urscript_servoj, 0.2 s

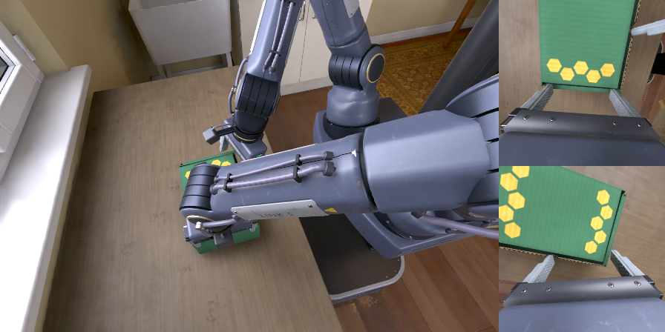R joints -23 32 10 112 -50 48 45, 428 -59 92, 26 -8 -96, 34 -92 17, 110. L joints -8 36 5 94 -18 53 -65, 490 114 87, 1 -14 -99, -100 -3 0, 110. Torso joints 480. Base. Camera 461 332 612, -10 -58 -81, -97 24 -5
servoj([-0.3928, 0.5612, 0.1807, 1.9597, -0.8672, 0.8347, 0.7938]) # right
rq_move(0) # right
servoj([-0.1344, 0.6288, 0.0875, 1.6467, -0.3209, 0.9302, -1.1324]) # left
rq_move(0) # left
set_torso([0.480])
set_base([0.000, 0.000, 0.0000])

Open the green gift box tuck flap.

servoj([-0.3917, 0.5663, 0.1789, 1.9558, -0.8688, 0.8327, 0.7931]) # right
servoj([-0.1306, 0.6456, 0.0826, 1.6540, -0.3272, 0.9069, -1.1305]) # left
set_torso([0.479])
set_base([0.000, 0.000, -0.0005])
